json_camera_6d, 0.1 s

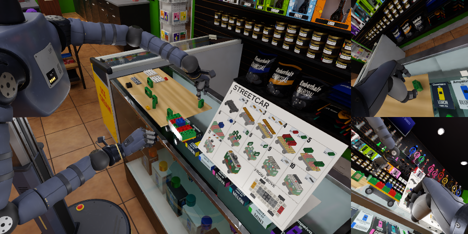R -73 89 917, 77 19 61, 45 -84 -31, 0, tips 21 44 80, 18 47 124, 6 43 74, -10 40 66, -22 39 60. L 132 -109 1189, 0 82 58, -58 47 -67, 25, tips 16 -19 124, 15 -75 125, 6 -44 74, -10 -40 66, -21 -39 60. Base. Camera 674, 0 -82 -58
{"right": {"position": [-0.073, 0.089, 0.917], "rotation": [-0.450, -0.513, 0.731, 0.448, -0.838, -0.312], "gripper": 0.000, "thumb": [0.021, 0.044, 0.080], "index": [0.018, 0.047, 0.124], "middle": [0.006, 0.043, 0.074], "ring": [-0.010, 0.040, 0.066], "little": [-0.022, 0.039, 0.060]}, "left": {"position": [0.132, -0.109, 1.189], "rotation": [0.816, 0.334, -0.472, -0.578, 0.469, -0.668], "gripper": 0.025, "thumb": [0.016, -0.019, 0.124], "index": [0.015, -0.075, 0.125], "middle": [0.006, -0.044, 0.074], "ring": [-0.010, -0.040, 0.066], "little": [-0.021, -0.039, 0.060]}, "base": [0.000, 0.000, 0.000]}

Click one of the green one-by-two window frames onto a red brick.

{"right": {"position": [-0.073, 0.088, 0.917], "rotation": [-0.450, -0.513, 0.731, 0.448, -0.838, -0.312], "gripper": 0.000, "thumb": [0.021, 0.045, 0.080], "index": [0.017, 0.047, 0.124], "middle": [0.006, 0.043, 0.074], "ring": [-0.010, 0.040, 0.066], "little": [-0.022, 0.039, 0.060]}, "left": {"position": [0.132, -0.110, 1.189], "rotation": [0.816, 0.334, -0.472, -0.578, 0.470, -0.667], "gripper": 0.025, "thumb": [0.015, -0.019, 0.124], "index": [0.015, -0.074, 0.125], "middle": [0.006, -0.044, 0.074], "ring": [-0.010, -0.041, 0.065], "little": [-0.021, -0.039, 0.060]}, "base": [0.000, 0.000, 0.000]}
